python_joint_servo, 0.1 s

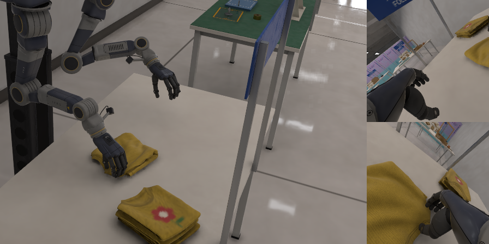R joints 25 -9 -15 103 -1 -55 -3, 432 -242 18, 3 -1 -100, 99 -13 4, 44, tips 15 17 125, 21 76 125, 4 76 125, -13 77 122, -28 79 109. L joints 67 -21 -37 119 34 -68 -59, 419 190 122, 31 -13 -94, -88 33 -34, 72, tips 15 -3 124, 21 -90 126, 3 -90 125, -13 -91 121, -28 -92 108. Torso joints 655. Base. Camera 1116 -1482 1051, -29 82 -50, 91 39 11
right.servo_j([0.432, -0.165, -0.261, 1.794, -0.016, -0.952, -0.054])
right.gripper.move(0.044)
right.move_thumb(0.015, 0.017, 0.125)
right.move_index(0.021, 0.076, 0.125)
right.move_middle(0.004, 0.076, 0.125)
right.move_ring(-0.013, 0.077, 0.122)
right.move_little(-0.028, 0.079, 0.109)
left.servo_j([1.161, -0.374, -0.643, 2.074, 0.601, -1.195, -1.030])
left.gripper.move(0.072)
left.move_thumb(0.015, -0.003, 0.124)
left.move_index(0.021, -0.090, 0.126)
left.move_middle(0.003, -0.090, 0.125)
left.move_ring(-0.013, -0.091, 0.121)
left.move_little(-0.028, -0.092, 0.108)
torso.move(0.655)
base.move(0.000, 0.000, 0.000)

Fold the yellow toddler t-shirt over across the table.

right.servo_j([0.431, -0.166, -0.259, 1.765, -0.015, -0.922, -0.056])
left.servo_j([1.161, -0.371, -0.647, 2.071, 0.598, -1.192, -1.026])
left.gripper.move(0.073)
left.move_middle(0.004, -0.090, 0.126)
